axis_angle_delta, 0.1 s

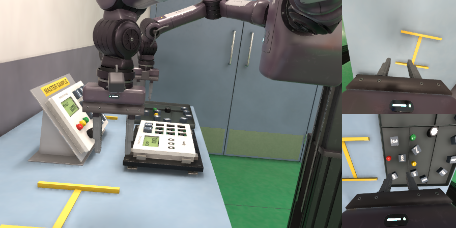R 560 -303 98, 0 0 -100, -97 -24 0, 38. L 445 383 150, 0 0 -100, 97 26 0, 46. Base. Camera 263 893 378, 14 -95 -27, -98 -17 9

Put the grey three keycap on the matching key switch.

right position: 1.5 -4.9 -0.7; rotation: -0.05 0.04 1.00 0.6
left position: 0.0 0.0 0.0
base: 0.0 0.0 0.0
